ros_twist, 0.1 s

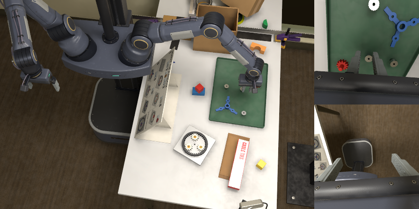R 409 -176 439, 0 0 -100, 0 -100 0, 110. L 134 736 93, 1 -1 -100, 6 -100 1, 26. Base. Camera 1100 454 1792, -44 -9 -90, -13 99 -4

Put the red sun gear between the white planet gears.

right_twist: {linear: {x: 0.000, y: 0.000, z: 0.000}, angular: {x: 0.00, y: 0.00, z: 0.00}}
right_gripper: {position: 0.110}
left_twist: {linear: {x: -0.172, y: 0.144, z: -0.006}, angular: {x: 0.00, y: 0.00, z: 0.00}}
left_gripper: {position: 0.026}
cmd_vel: {linear: {x: 0.000, y: 0.000}, angular: {z: 0.00}}
